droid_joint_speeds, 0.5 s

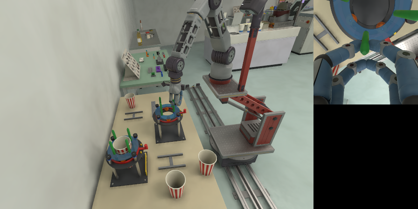R joints -38 28 113 0 39 158, 627 307 279, 1 0 -100, -49 -87 0, 6, tips 19 -12 145, 18 11 145, -18 5 143, -18 -4 143. Torso joints 501. Base. Camera 739 1102 830, 1 -83 -56, -99 6 -11

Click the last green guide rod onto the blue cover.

[0.00, 0.03, 0.02, 0.00, -0.05, 0.00, 1.00, 0.000, 0.000, 0.000, 0.000, 0.000, 0.000, 0.000, 0.000, 0.000, 0.000, 0.000, 0.000, 0.000, 0.000, 0.000, 0.000]
